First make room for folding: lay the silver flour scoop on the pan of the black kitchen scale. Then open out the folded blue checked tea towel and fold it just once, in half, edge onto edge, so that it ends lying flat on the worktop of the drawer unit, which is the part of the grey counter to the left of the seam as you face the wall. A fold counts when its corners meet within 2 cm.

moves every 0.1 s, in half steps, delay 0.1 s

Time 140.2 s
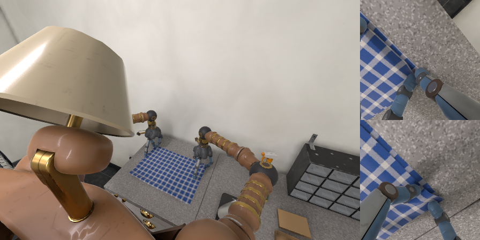C535 R539730447499600499591500458026t500488678i640500661m500534678r361500661e587642355 L447729493499600499409500542000t500501680i616500677m502484680r384500677e368642427

Lt500508503i509500495m498499499r492500495
Lt500508502i510500494r491500494
Lt500509502i509500494r490500494
Lt500509502i508500494r490500493
Lt500509501i508500494r491500493
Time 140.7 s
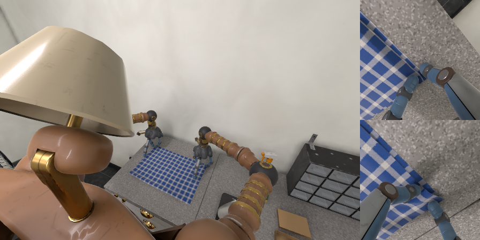C535 R539730447499600499591500458026t500488678i640500661m500534678r361500661e587642355 L447729493499600499409500542011t500514683i630500669m500483679r370500668e368642427

Lt500509501i509500493r492500494
Lt500509500r494500495
Lt500509500
Lt500509500
Lt500509499i501500499
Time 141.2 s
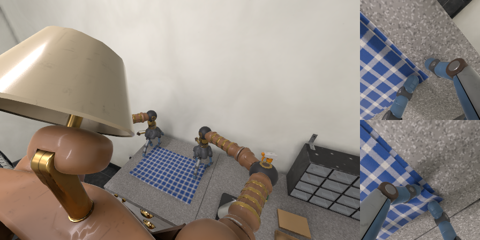C535 R539730447499600499591500458026t500489678i640500661m500534678r361500661e587642355 L447729493499600499409500542024t500526683i639500661m500483679r360500661e368642427

R502500497 L502496497t500509499
R502490497 L502484497t500509498
R500480496 L501472498t500496496
R499472497 L499466497t500492497
R499470497m500501500e494498506 L500466496t500492498e507484504
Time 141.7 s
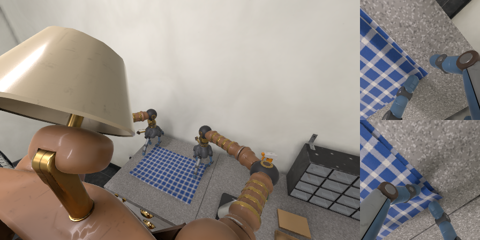C535 R539727446499600499591500458029t500488679i640500661m500536679r361500661e587641355 L447726493499600499409500542031t500533680i640500661m500483679r360500661e368641427

R501470498 L499468497e507480504
R502474497 L499470497
R501484498 L502482497t500499500
L502492497
hold
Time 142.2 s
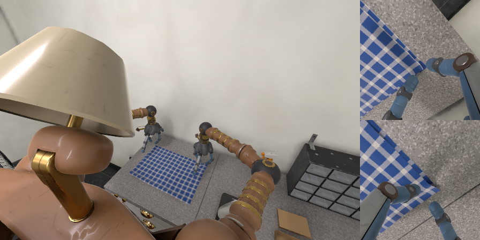C535 R539721447499600499591500458030t500488679i640500661m500537679r361500661e588638355 L447719493499600499409500542025t500528679i640500661m500483679r360500661e367636427

hold
R503474488t500489501i503500499m500491500r497500499 L493478493t500497500i503500499m500492500r497500499
R506448478t500484499m500496500 L482456487t500503500m500487500
R508428467t500480500m500503500 L471436478t500509500m500482500
R509418459t500477500i503500498m500512500r499500500 L464428471t500515500i501500500m500481500r499500500e467462489
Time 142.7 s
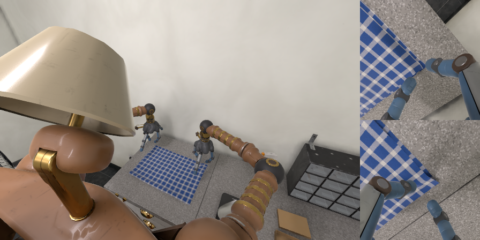C535 R539714444500600500591500458037t500475678i643500659m500532679r357500660e590635353 L444713492499600499409500542034t500528679i643500659m500475679r357500659e364634426

R511416451t500478501m500517500r498500499 L457428471t500517500i502500499m500481500r498500499
R514418447t500480500m500518500r497500498 L453430469t500517500i503500498m500482500r498500498
R516418447t500482500m500518500 L452434468t500517500m500482500
R517424442t500483500m500518500 L449440464t500517500m500482500r499500499
R518428436t500486500m500516500 L444442461t500517500m500481500e452470471
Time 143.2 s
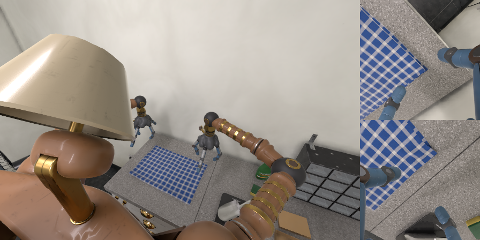C535 R543692431500600500591500458096t500442679i646500657m500557679r354500657e599624344 L432695484499600500409499542090t500555679i646500657m500446679r355500658e350624420

R519430432 L442444460e452468468
R520434430 L439448458t500506500e454476467
R520442430 L440456456e455484466
R517452442 L451464465e466486472
R513466456 L464476475e476486478
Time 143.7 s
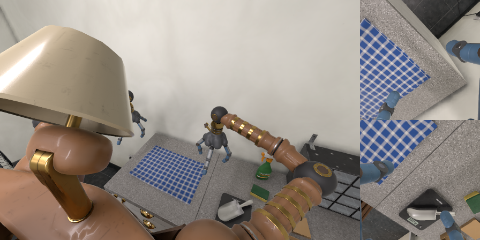C535 R547674413500600500591500458119t500431679i646500657m500570679r354500657e609613330 L415681473500600500409500542119t500569679i646500657m500431679r354500657e335617409

R509484477 L482488487
R505496491
hold
hold
hold
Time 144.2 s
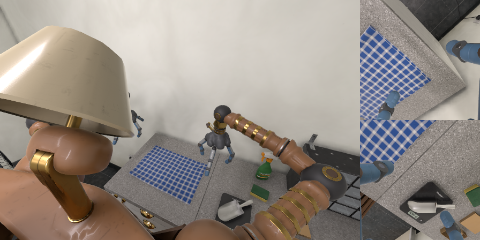C535 R549672409499600499591500458119t500431679i646500657m500570679r354500657e611611325 L412679471499600499409500542119t500569679i646500657m500430679r354500657e331615406

hold
hold
hold
hold
hold
L500498496
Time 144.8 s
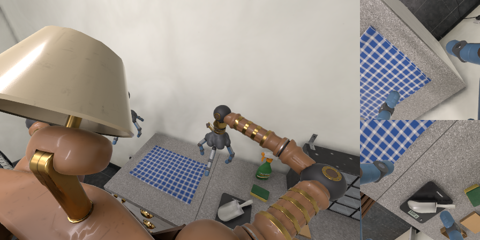C535 R549671409499600499591500458119t500431679i646500657m500570679r354500657e611611325 L412679471499600499409500542119t500569679i646500657m500430679r354500657e331614406

hold
hold
hold
hold
hold
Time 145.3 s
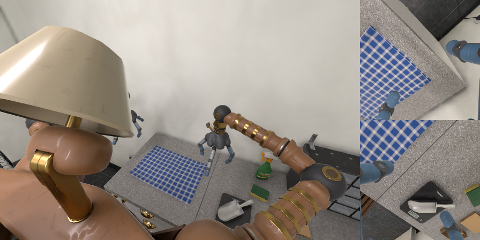C535 R549671409499600499591500458119t500431679i646500657m500570679r354500657e611611325 L412679471499600499409500542119t500569679i646500657m500430679r354500657e331614406

done
